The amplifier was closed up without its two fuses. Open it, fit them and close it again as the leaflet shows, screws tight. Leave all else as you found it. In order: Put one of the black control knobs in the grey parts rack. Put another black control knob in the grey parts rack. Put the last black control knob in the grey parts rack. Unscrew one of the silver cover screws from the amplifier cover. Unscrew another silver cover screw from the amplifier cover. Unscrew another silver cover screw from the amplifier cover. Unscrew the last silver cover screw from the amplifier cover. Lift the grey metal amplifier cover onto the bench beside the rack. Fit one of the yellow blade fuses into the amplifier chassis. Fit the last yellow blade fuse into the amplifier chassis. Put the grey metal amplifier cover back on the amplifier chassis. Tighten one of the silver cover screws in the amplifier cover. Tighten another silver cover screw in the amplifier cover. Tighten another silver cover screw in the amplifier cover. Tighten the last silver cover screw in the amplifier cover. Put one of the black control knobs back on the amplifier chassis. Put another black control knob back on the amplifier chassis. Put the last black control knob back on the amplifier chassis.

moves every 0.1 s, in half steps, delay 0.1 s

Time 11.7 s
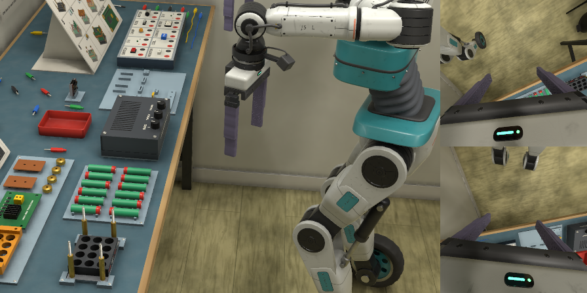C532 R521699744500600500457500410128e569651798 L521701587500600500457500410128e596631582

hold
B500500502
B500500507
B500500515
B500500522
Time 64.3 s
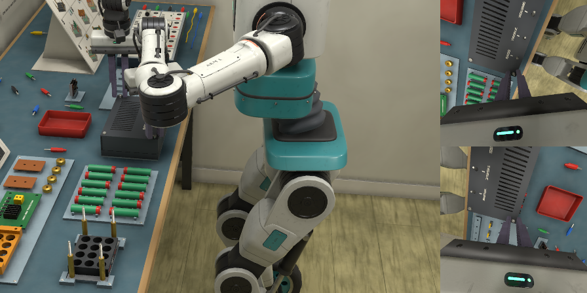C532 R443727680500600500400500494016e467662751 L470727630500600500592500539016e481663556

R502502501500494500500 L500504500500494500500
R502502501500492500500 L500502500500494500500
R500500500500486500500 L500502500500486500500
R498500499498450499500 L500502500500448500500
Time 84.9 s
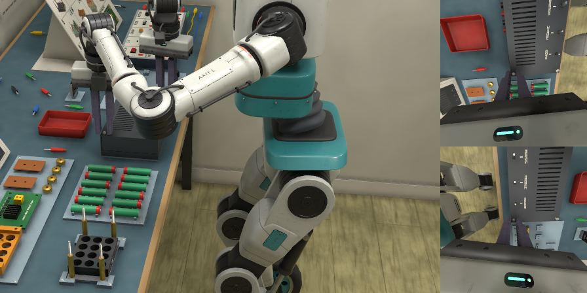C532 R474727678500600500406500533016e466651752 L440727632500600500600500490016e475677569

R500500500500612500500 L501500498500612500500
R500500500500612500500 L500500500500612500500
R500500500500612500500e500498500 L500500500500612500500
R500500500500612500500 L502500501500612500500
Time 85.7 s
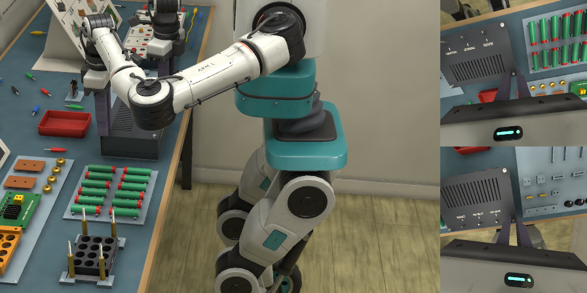C532 R474727678500600500547500588016e466652752 L440727632500600500476500403016e475671566

R500500500500612500500e499502498 L498500499500612500500
R500500500500612500500 L500500500500612500500
R500500500500612500500 L500500500500612500500
R500500500501612498500e499498498 L500500500500612500500
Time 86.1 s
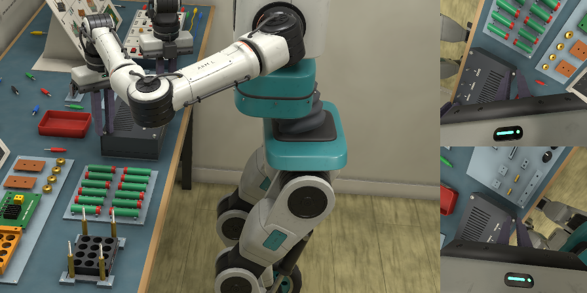C532 R474727678500600500598500522016e466653752 L440727632500600500410500456016e474669566

R500500500501612498500 L500498500500612500500
R500500500500612500500 L500498500500612500500e499484496
R500500500500612500500 L500500500500612500500
R500500500500612500500 L500500500500612500500
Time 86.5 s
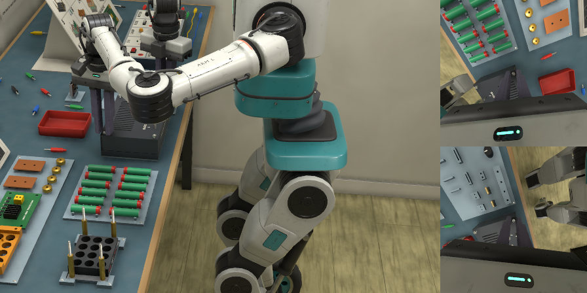C532 R474727678500600500580500440016e466653752 L440727632500600500408500539016e474667566

R500500500500612500500 L500500500500612500500
R500500500500612500500 L500500500500612500500
R500500500500612500500e500502500 L500500500500612500500
R500500500500612500500 L500500500500612500500
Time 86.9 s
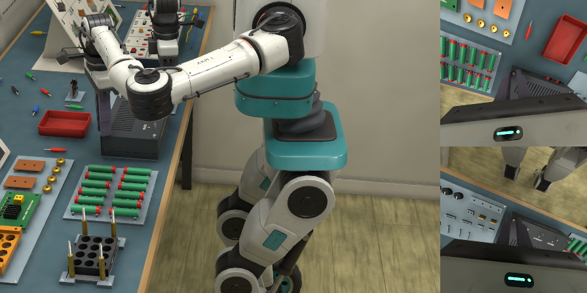C532 R474727678500600500517500401016e467655752 L440727632500600500460500592016e474665566

R500500500500612500500 L500500500500610500500
R500500500500612500500e500502500 L500500500502610501500e502488494
R500498500500610500500 L500500500502612501500
R500498500500586500500 L500500500500588500500
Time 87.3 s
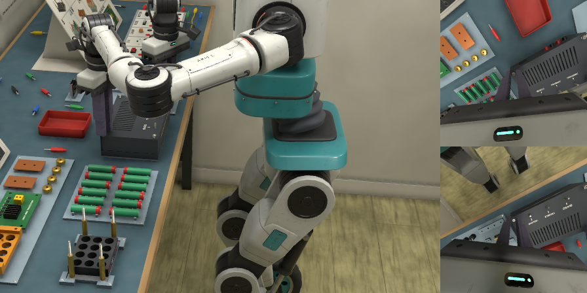C532 R474727678500600500428500430016e466656752 L440727632500600500552500585016e474663565

R500500500500540500500 L500500500500540500500
L500500500500508500500
R501500498500500500500
L500500500500500500500
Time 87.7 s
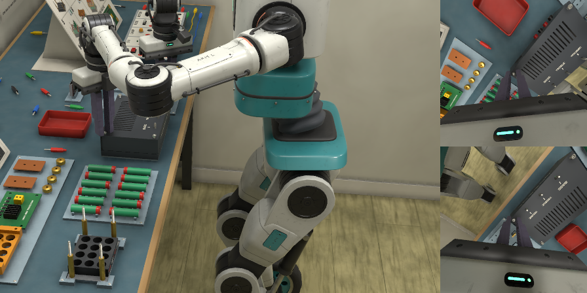C532 R474727678500600500412500453016e466657752 L440727632500600500575500567016e474663565

hold
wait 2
R500502500
R500504500
L500502500
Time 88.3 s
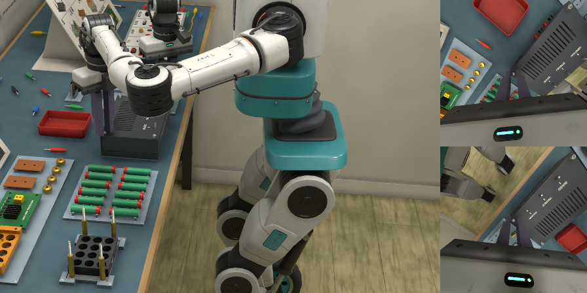C532 R474727678500600500412500453016e466657752 L440727632500600500575500567016e474663565

hold
L500500500
hold
R500500500500500500484 L500500500500500500484
R500502500500498500500 L500500500500498500500
R500502500500494500500 L500502500500494500500
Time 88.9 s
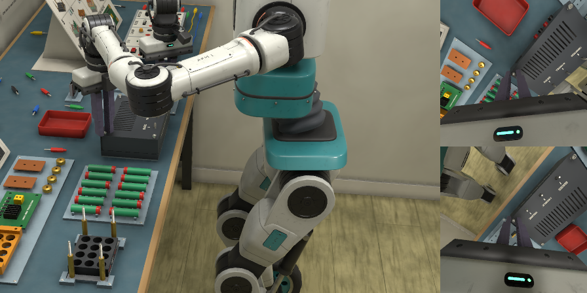C532 R474728678500600500412500453015e466657752 L440727632500600500574500567016e474663565

R500502500500494500500 L500502500500492500500
R500502500500486500500 L500500500500486500500
R500502500500448500500 L500500500500450500500
R500502500500408500500 L500500500500410500500
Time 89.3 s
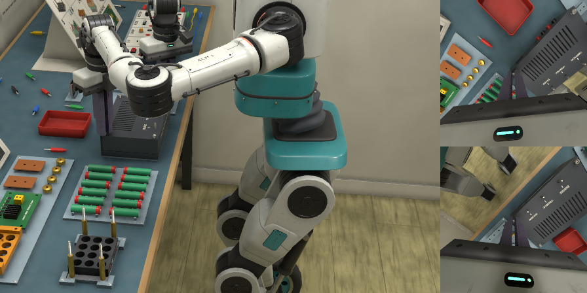C532 R474728678500600500418500443008e466657752 L440728632500600500566500575008e474663565

R500502500500392500500e499490502 L500500500500392500500e500502500
R500502500500388500500 L500500500500388500500
R500502500500388500500 L500500500500388500500
R500502500500388500500 L500500500500388500500
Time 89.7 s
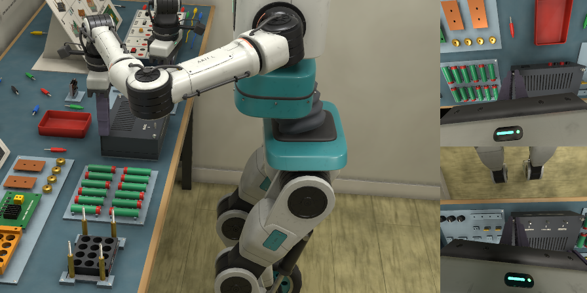C532 R474728678500600500486500401008e466656752 L440728632500600500489500599008e474664565

R500502500500386500500 L500500500500388500500
R500502500500386500500e499490498 L500500500500388500500e499504502
R500502500500388500500 L500500500501390498500
R500502500500388500500 L500500500501390498500
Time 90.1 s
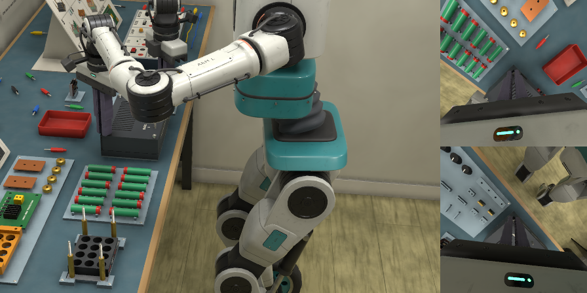C532 R474728678500600500566500425008e466654752 L440728632500600500418500557008e474666565

R500502500500388500500 L500500500500388500500
R500502500500388500500e499492498 L500500500498388499500
R500502500500388500500 L500500500500388500500
R500502500500388500500 L500500500500388500500e502506499
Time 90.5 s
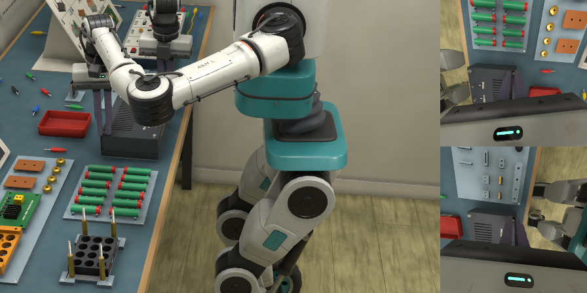C532 R474728678500600500600500501008e466653752 L440728632500600500403500475008e474668566

R500502500500388500500 L500500500500388500500
R500502500499388502500 L500500500501388498500
R500500500499388502500 L500500500500390500500
R500500500500388500500e501492498 L500500500500390500500e502508501
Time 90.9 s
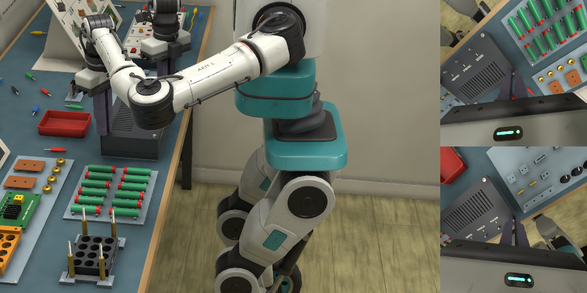C532 R474728678500600500564500577008e466653752 L440727632500600500456500410008e475670566

R500500500500390500500 L500500500500388500500
R500500500500390500500 L500500500500388500500
R500500500500388500500 L500500500500388500500
R500500500500388500500e500494500 L500500500500388500500e502508501
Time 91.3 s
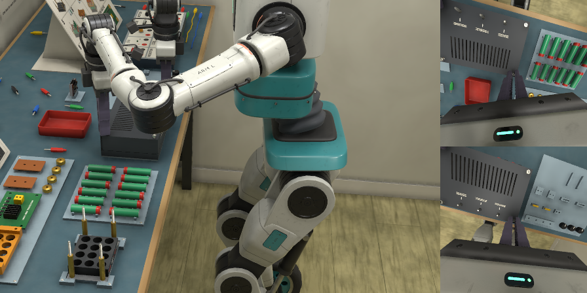C532 R474727678500600500484500599008e466652752 L440727632500600500539500408008e475673567

R500500500500388500500 L500500500500390500500
R500500500500388500500 L500500500500390500500
R500500500500388500500 L500500500500388500500
R500500500500396500500e500494500 L500500500500396500500
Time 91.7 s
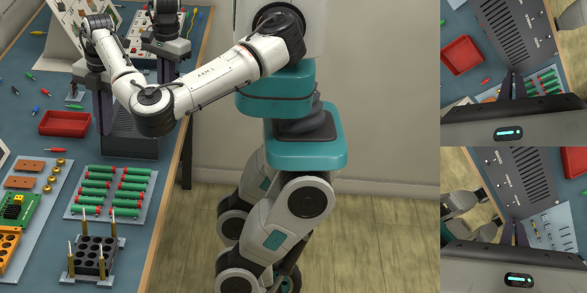C532 R474727678500600500415500552008e466651752 L440727632500600500595500469008e475675568

R500500500500436500500 L500500500500436500500
L500500500500478500500
hold
hold
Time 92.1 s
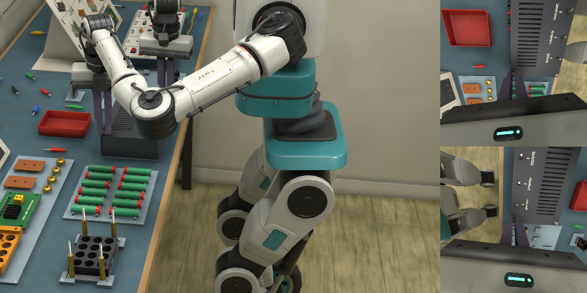C532 R474727678500600500401500516008e466650752 L440727632500600500600500509008e476677569

R500500500500496500514 L500500500499498502514
R500500500500496500509 L500500500499496502508
R500500500500502500500 L500500500500502500500
R500500500500516500500 L500500500500516500500
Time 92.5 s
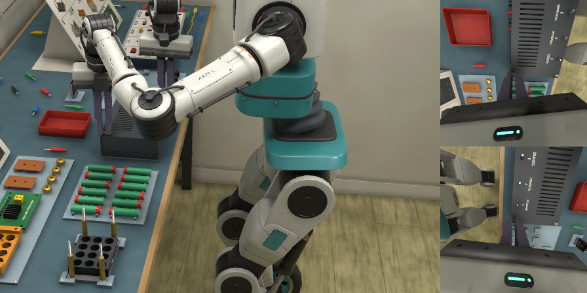C532 R474727678500600500401500514008e466650752 L440727632500600500599500510014e476678569

R500500500500556500500 L500500500500556500500
R500500500500594500500 L500500500500594500500e498482491
R500500500500608500500 L500500500500608500500
R500500500500612500500e500500500 L500498500501612498500
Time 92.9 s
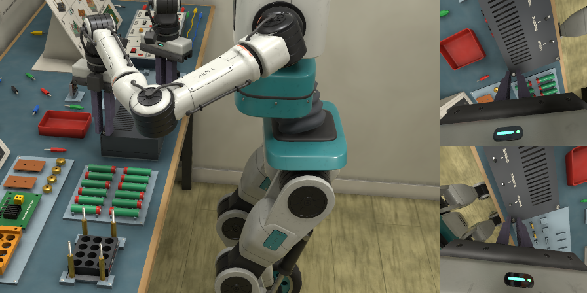C532 R474727678500600500421500561017e466651752 L440727632499600500592500460016e475676568

R500500500500612500500 L500500500501612498500
R500500500500612500500 L498500499500612500500
R500500500500612500500 L500500500500612500500
R500500500500612500500e500498500 L500500500500612500500e499486496
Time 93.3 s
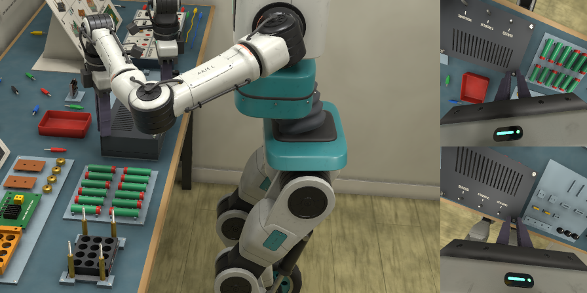C532 R474727678500600500495500600017e466652752 L440727632500600500529500404016e475673567

R500500500500612500500 L500500500500612500500
R500500500500612500500 L500500500500612500500
R500502500500612500500 L500500500500612500500
R500500500500612500500e501500498 L501500498500612500500e500484494
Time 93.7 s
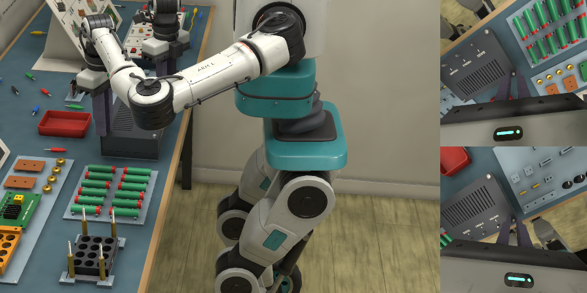C532 R474728678500600500572500569017e466652752 L440727632500600500446500416016e475671566

R500500500500612500500 L501500498500612500500
R500500500500612500500 L500500500500612500500
R500500500501612498500 L499500502500612500500
R502500501501612498500e500504500 L499500502500612500500
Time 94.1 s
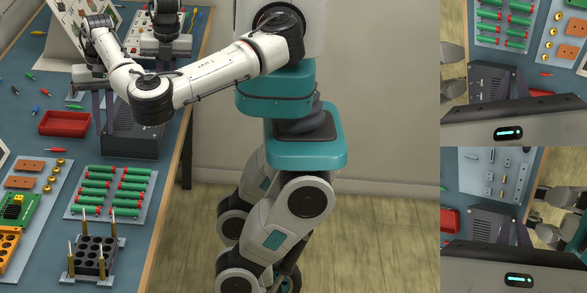C532 R474727678500600500599500490017e466653752 L440727632500600500401500486016e474668566

R500500500500612500500 L500500500500612500500
R500500500500612500500 L500500500500612500500
R500500500500612500500e501500498 L500500500500612500500e499486496
R500500500500612500500 L500500500502612501500
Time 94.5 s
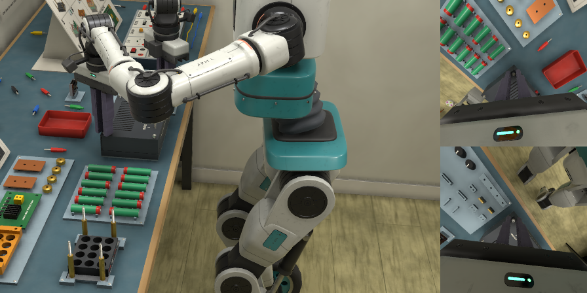C532 R474728678500600500557500418017e466654752 L440727632501600500425501566016e474667566

R500500500500612500500 L500498500502610501500
R500500500501612498500 L500498500500612500500
R500500500500612500500 L500500500500612500500
R500500500500612500500e500500500 L500502500500612500500
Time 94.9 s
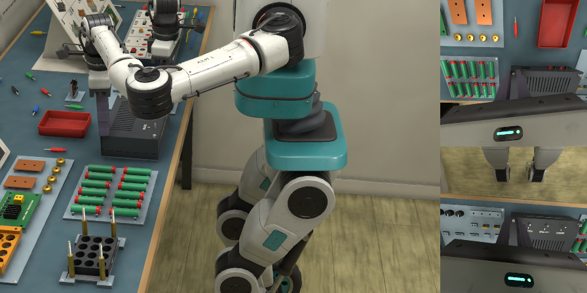C532 R474727678500600500474500403017e466655752 L440727632500600500502500600016e474664565

R500500500500610500500 L500500500500612500500
R500500500500604500500 L500500500502604501500
R500502500500564500500 L500500500502564501500
R500500500500522500500 L500500500500522500500
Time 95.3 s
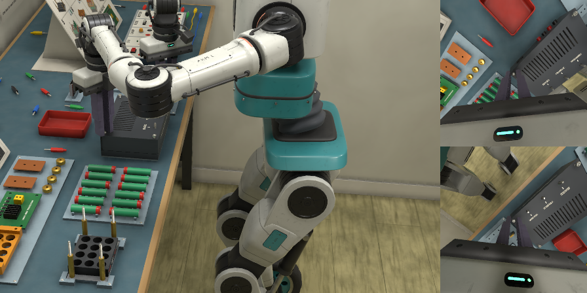C532 R474728678500600500413500450017e466656752 L440727632500600500572500569016e474663565

L500500500
hold
R500500500500498500484 L500500500500498500484
R500500500500496500500 L500502500500496500500
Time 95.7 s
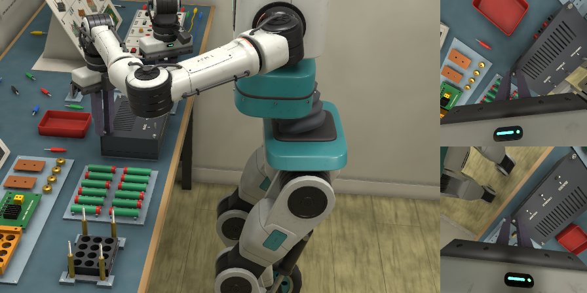C532 R474728678500600500412500453017e466657752 L440727632500600500575500566016e474663565

R500502500500494500500 L500502500500494500500
R500502500500494500500 L500502500500494500500e501496498
R499500502500486500500 L500500500500486500500e501496498
R499500502500448500500 L500500500500448500500
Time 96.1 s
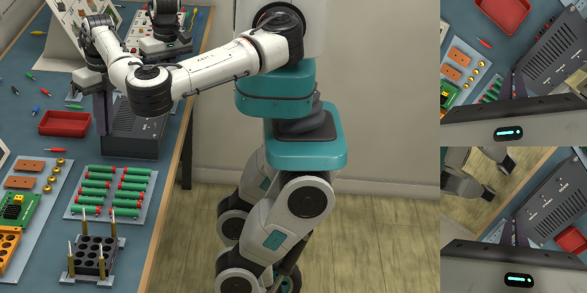C532 R474728678500600500414500449008e466657752 L440728632500600500571500570008e474663565

R499500502500408500500 L500500500500408500500
R499500502500392500500e500490500 L500500500500392500500
R499500502500390500500 L500500500500388500500
R499500502500388500500 L500500500500388500500e500502500
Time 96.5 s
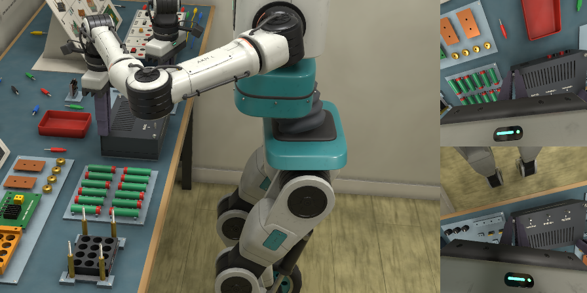C532 R474728678500600500466500406008e467656752 L440728632500600500511500599008e474664565

R499500502500388500500 L500500500500390500500
R500500500500388500500e499488498 L500500500500390500500
R500500500502388501500 L500500500500388500500
R500500500502390501500 L500500500500388500500
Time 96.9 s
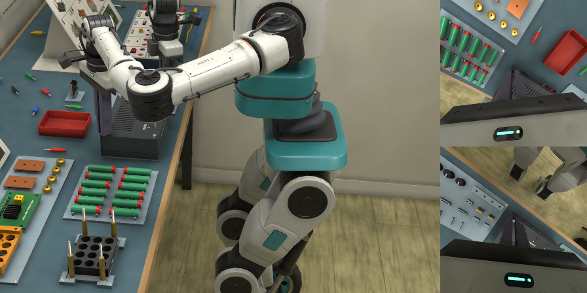C532 R474728678500600500549499413008e466654753 L440728632500600500432500573008e474666565

R500500500500390500500 L500500500500388500500e499502504
R500500500500388500500 L500500500500388500500
R500500500500388500500 L500500500500388500500
R500500500500388500500 L500500500501390498500
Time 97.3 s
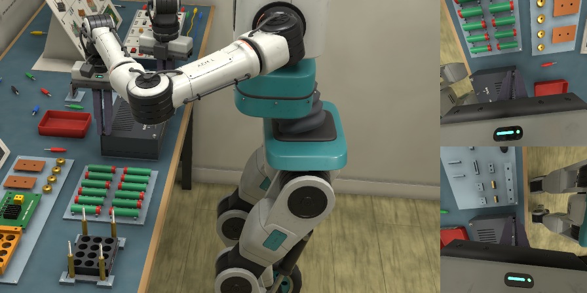C532 R474728678500600500598500480008e466653752 L440728632500600500400500496008e474667566

R500500500500388500500e499492502 L500500500501390498500
R500500500500388500500 L500500500500388500500
R502500501500388500500 L498500499500388500500
R502500501498390499500 L498500499500388500500
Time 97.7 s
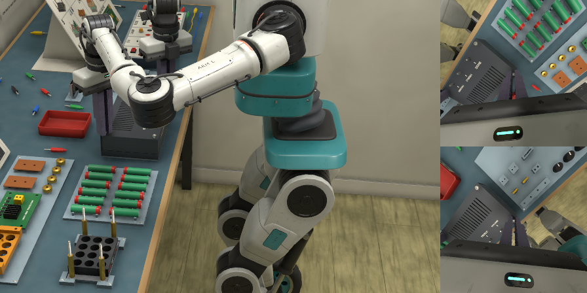C532 R474728678500600500585500552008e466652752 L440728632500600500430500429008e475669566

R502500501498388499500 L498500499500388500500e499508502
R502500501500388500500e501492498 L498500499500388500500
R502500501500388500500 L498500499500388500500
R502500501500388500500 L498500499500388500500
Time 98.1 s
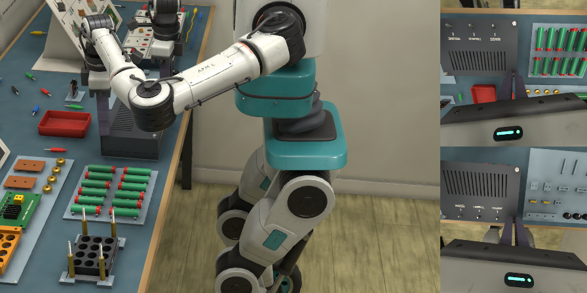C532 R474728678500600500516500599008e466652752 L440727632500600500508500400008e475672567

R502500501500388500500 L498500499499388502500
R502500501500388500500 L498500499499390502500
R501500502500390500500e500492500 L498500499500390500500e499506502
R501498502501390498500 L498500499500388500500
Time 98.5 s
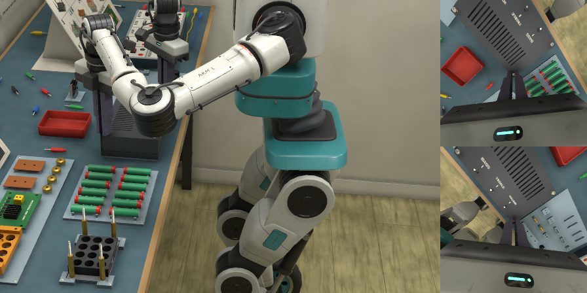C532 R474727678500600500428500569008e466651752 L440727632500600500586500450008e475675568

R501498502502396499500 L498500499500396500500
R501498502502436501500 L498500499500436500500
R501500502500478500500 L498500499499478502500
hold
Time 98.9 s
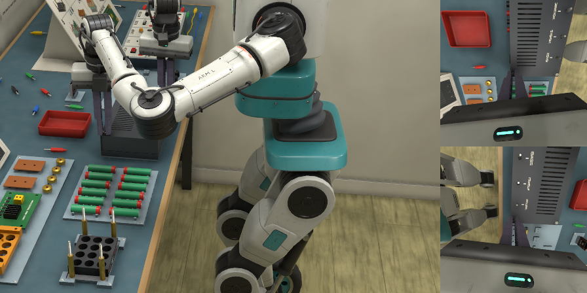C532 R474727678500600500401500516008e466650752 L440727632500600500600500508008e475677568

hold
R501500502500498500515 L498500499500498500514
R501500502500496500509 L498500499500496500508
R501500502502504499500 L498500499499502502500
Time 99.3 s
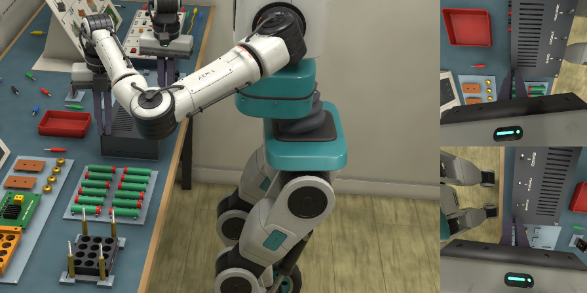C532 R474727678500600499401500514008e466651752 L440727632500600500599500510008e475677568

R501500502502518499500 L500500500500518500500
R500500500500556500500 L502500501500556500500
R500498500500594500500e500496500 L502500501500594500500
R500500500500610500500 L500500500500610500500
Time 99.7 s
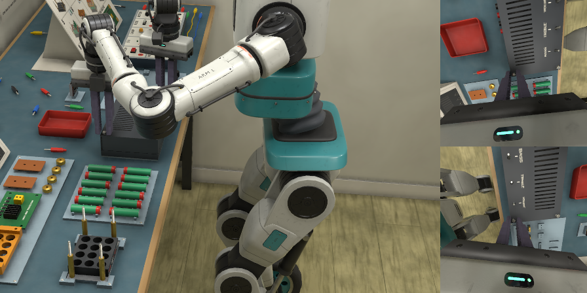C532 R474727678500600500409500542017e466651752 L440727632500600500598500481016e475677568

R500500500500612500500 L500498500500612500500
R500500500500612500500 L500500500500612500500e497482495
R500500500500612500500 L500500500500612500500
R500500500500612500500 L500500500500612500500
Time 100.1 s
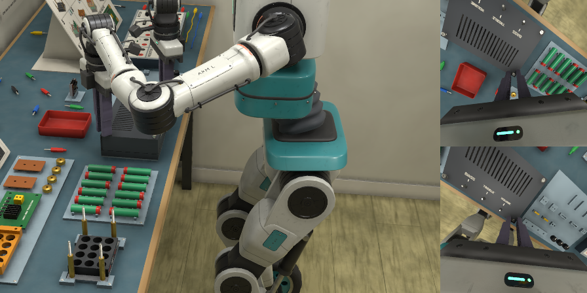C532 R474727678500600500473500596017e466651752 L440727632500600500549500413016e475673567

R500500500500612500500e500496500 L500500500500612500500
R500500500500612500500 L500500500500612500500
R500500500500612500500 L500500500500612500500
R500500500500612500500 L500500500500612500500e499486498
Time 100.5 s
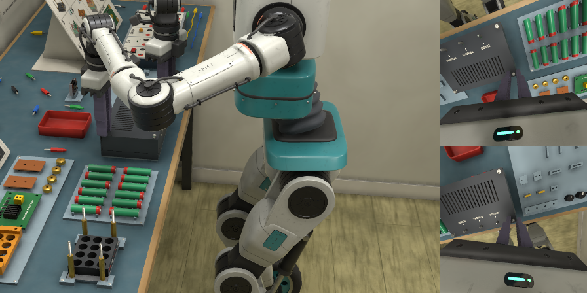C532 R474727678500600500556500583017e466651752 L440727632500600500466500406016e475671566

R500500500500612500500 L500500500500612500500
R500500500500612500500 L500500500500612500500
R500500500501612498500 L500500500500612500500
R500500500501612498500e499498498 L500498500500612500500
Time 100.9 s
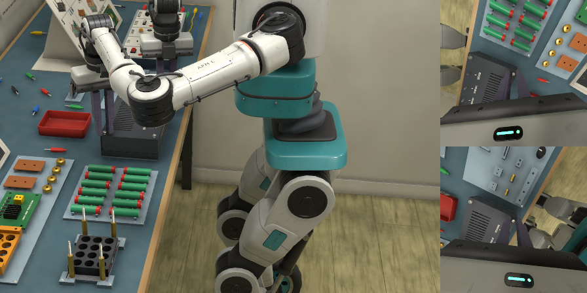C532 R474727678500600500599500511017e466653753 L440727632500600500406500465016e474669566

R500500500500612500500 L500500500500612500500
R500500500500612500500 L500500500500612500500e499486496
R500500500500612500500 L500500500500612500500
R500500500500612500500 L500500500500612500500
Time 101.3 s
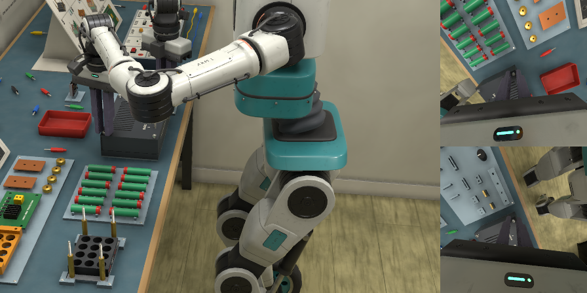C532 R474727678500600500573500432017e466653752 L440727632501600500413501549016e474666566

R500500500500612500500e500504500 L500500500502612501500
R500500500500612500500 L500500500502612501500
R500500500500612500500 L500500500500612500500
R500500500500612500500e500504500 L500500500500612500500
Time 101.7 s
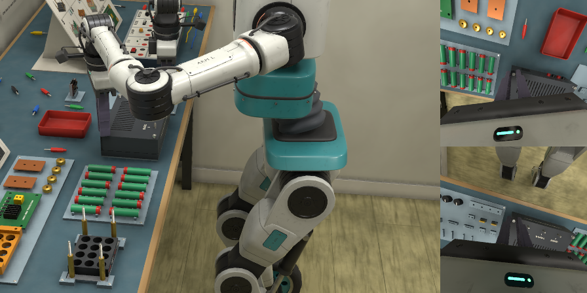C532 R474727678500600500496500400017e466655752 L440727632500600500480500598016e474665565

R500500500498612499500 L500500500500612500500
R500500500498612499500e501500502 L500500500502610501500
R500500500500604500500 L500500500502604501500e498488499
R500500500500564500500 L500500500500564500500
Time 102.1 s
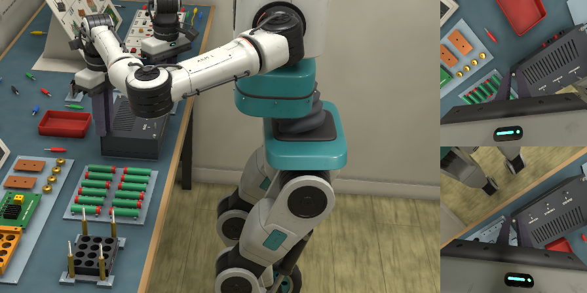C532 R474727678500600500422500438017e467655753 L440727632500600500561500580016e474664565

L500498500500522500500
R500500500500502500500 L500500500
hold
R500500500500498500484 L500500500500498500484
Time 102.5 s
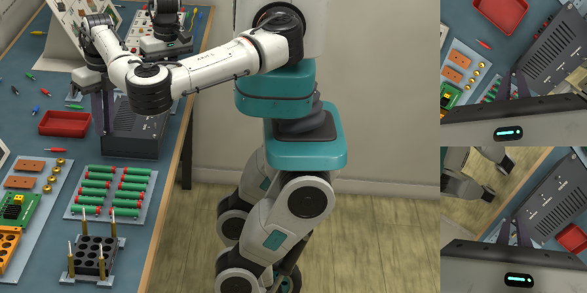C532 R474727678500600500412500453017e467656752 L440727632500600500575500566016e474662565

R500500500500496500500 L500500500500496500500
R498502499500494500500 L500502500500494500500
R499502498500494500500 L500502500500492500500
R501502498500486500500 L500502500500486500500
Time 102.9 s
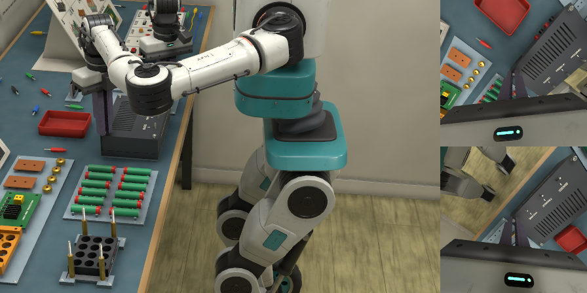C532 R474727678500600500413500451008e466656752 L440727632500600500573500568008e474662565

R500502500500448500500 L500502500500450500500
R500500500500408500500 L500502500500408500500
R501500498500392500500 L500502500500390500500
R501500498500390500500 L500502500500388500500
